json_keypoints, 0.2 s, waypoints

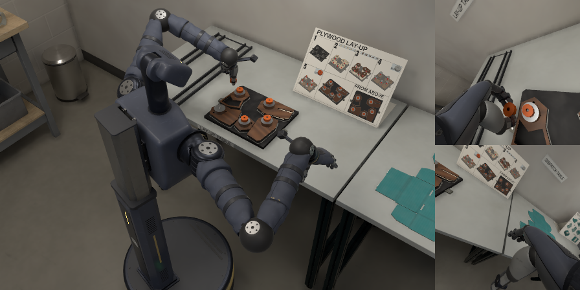R 381 -419 155, 0 0 -100, 100 0 0, 96, tips 15 -12 123, 21 106 124, 4 106 125, -13 107 122, -28 104 102. L 535 201 113, 1 -1 -100, -61 -79 0, 24, tips 15 -26 124, 24 -65 125, 6 -65 125, -10 -42 56, -22 -42 51. Base. Camera -476 -1035 1351, 41 56 -72, 78 -62 -4
{"right": {"points": [381.7, -418.5, 275.1, 323.5, -418.6, 155.2, 439.5, -418.6, 155.0], "thumb": [14.9, -12.1, 123.1], "index": [21.1, 105.7, 124.2], "middle": [4.0, 106.3, 125.3], "ring": [-12.5, 106.7, 121.6], "little": [-28.2, 104.4, 102.2]}, "left": {"points": [533.5, 201.9, 233.1, 521.6, 183.5, 113.0, 548.8, 218.5, 113.2], "thumb": [15.2, -25.9, 124.2], "index": [23.5, -65.4, 125.3], "middle": [6.0, -65.2, 124.5], "ring": [-9.8, -42.1, 56.1], "little": [-21.8, -41.8, 51.1]}, "base": [0.0, 0.0, 0.000]}

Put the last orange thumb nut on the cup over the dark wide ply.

{"right": {"points": [381.9, -419.0, 275.2, 323.8, -419.0, 155.3, 439.8, -419.0, 155.2], "thumb": [14.9, -12.0, 123.1], "index": [21.1, 105.6, 124.2], "ring": [-12.6, 106.7, 121.6]}, "left": {"points": [476.4, 177.8, 232.0, 469.6, 164.2, 112.0, 482.3, 191.0, 111.9], "thumb": [16.9, -42.9, 119.2], "index": [22.0, -55.6, 122.6], "middle": [6.0, -58.7, 122.0], "ring": [-10.6, -41.9, 56.6], "little": [-21.4, -41.8, 51.1]}}
